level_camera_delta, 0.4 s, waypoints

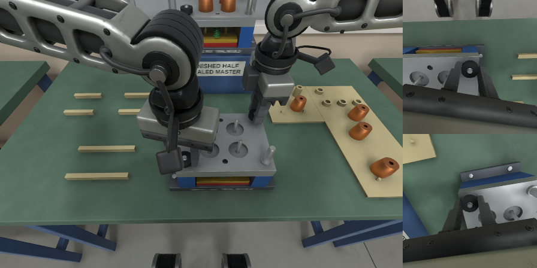R 126 306 301, 0 100 0, 6 0 -100, 30. L -32 306 183, 0 100 0, -97 0 24, 31. Base. Head 0 52. Camera 419, 0 79 62, 100 0 0

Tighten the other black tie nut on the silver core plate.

R500500500500502500470 L500500500500502500470 E500500
